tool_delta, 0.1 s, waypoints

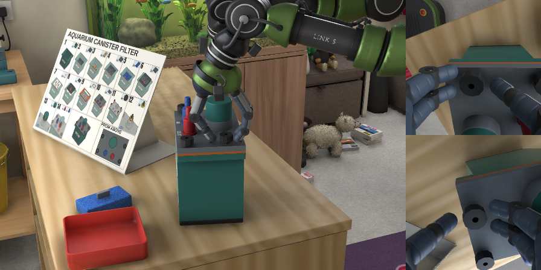R 26 459 1233, -6 99 -13, -3 -13 -99, 33, tips 0 -26 145, 12 25 146, -12 25 146. L 34 462 1056, 13 99 5, -99 12 8, 34, tips 0 26 145, 12 -24 147, -12 -25 147. Base. Camera 672, -1 40 92, 100 2 0

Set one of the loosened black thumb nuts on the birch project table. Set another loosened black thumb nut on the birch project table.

R500500501500500498490t500511497i500492498m500492498 L500500502500500498486t500492500i500505500m500505500 B500500500
